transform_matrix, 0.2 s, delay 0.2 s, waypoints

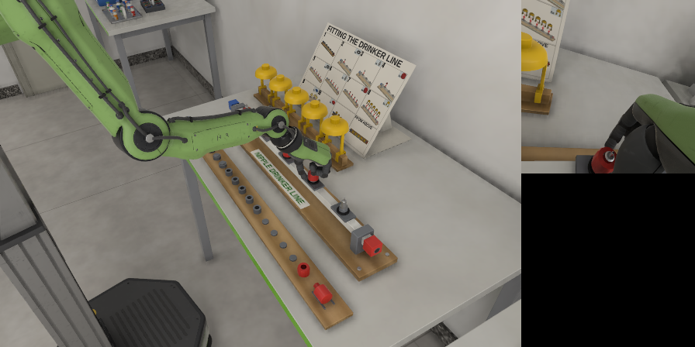R 538 -349 101, 9 11 -99, 78 -63 0, 19, tips 15 23 125, 15 71 125, 6 43 74, -10 40 66. Base. Camera -48 -939 786, 45 63 -63, 78 -62 -7
matrix: 0.619 0.780 0.087 0.538 0.773 -0.625 0.110 -0.349 0.140 -0.001 -0.990 0.101; gripper: 0.019; thumb: 0.015 0.023 0.125; index: 0.015 0.071 0.125; middle: 0.006 0.043 0.074; ring: -0.010 0.040 0.066
base: 0.000 0.000 0.000

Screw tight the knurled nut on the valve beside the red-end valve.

matrix: 0.321 0.946 -0.034 0.539 0.941 -0.323 -0.098 -0.348 -0.104 -0.001 -0.995 0.102; thumb: 0.015 0.024 0.125; index: 0.015 0.070 0.125; ring: -0.010 0.040 0.065
